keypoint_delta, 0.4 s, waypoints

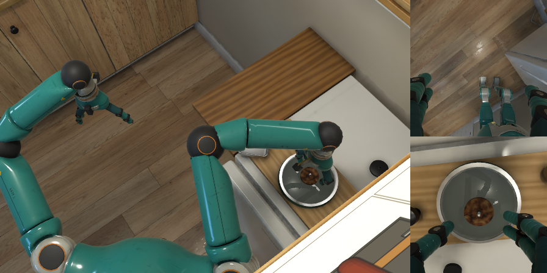R 225 1190 439, 0 100 0, -53 0 85, 69, tips 0 -44 145, 12 42 146, -12 42 146. L -384 1078 575, 0 100 0, 100 0 -10, 126, tips 0 75 145, 12 -74 147, -12 -74 147. Base. Camera 2141, -7 90 42, 100 8 0

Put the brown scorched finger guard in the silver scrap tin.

R499543497502499497497499504t500500500i500501500m500501500 L500500500 B500500500
